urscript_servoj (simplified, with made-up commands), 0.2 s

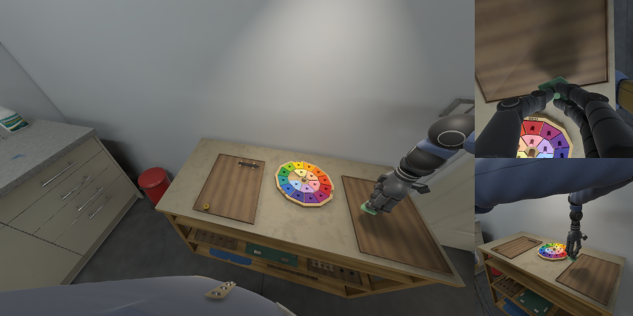R joints 112 58 -122 119 -74 3 -23, 642 -384 116, 0 -1 -100, -99 15 0, 0, tips 0 -11 176, 15 10 178, -15 10 178. Torso joints 712. Base. Camera 132 21 711, 67 25 -70, 35 -94 -1
servoj([1.9488, 1.0121, -2.1264, 2.0694, -1.2842, 0.0573, -0.4082])
rq_move(255)
set_thumb([0.000, -0.011, 0.176])
set_index([0.015, 0.010, 0.178])
set_middle([-0.015, 0.010, 0.178])
set_torso([0.712])
set_base([0.000, 0.000, 0.0000])

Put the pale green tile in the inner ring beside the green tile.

servoj([1.9179, 0.9311, -2.0936, 2.0487, -1.2682, 0.0741, -0.4231])
set_thumb([0.000, -0.008, 0.175])
set_index([0.015, 0.008, 0.176])
set_middle([-0.015, 0.008, 0.177])
